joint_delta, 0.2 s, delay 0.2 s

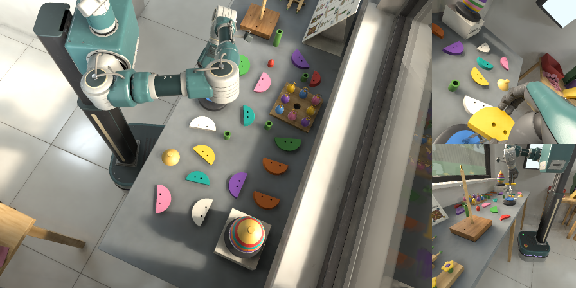R joints 97 -2 -105 95 113 -112 -154, 369 53 996, -3 -8 -100, -34 -94 9, 46, tips 15 15 124, 24 76 125, 7 76 125, -10 43 56, -22 42 51. Torso joints 733. Base. Camera 384 -652 2061, 1 38 -93, 100 6 4

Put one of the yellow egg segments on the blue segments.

R497500499500497501500485t501511499i500495499m500495499r500500500l500500500 B500500500
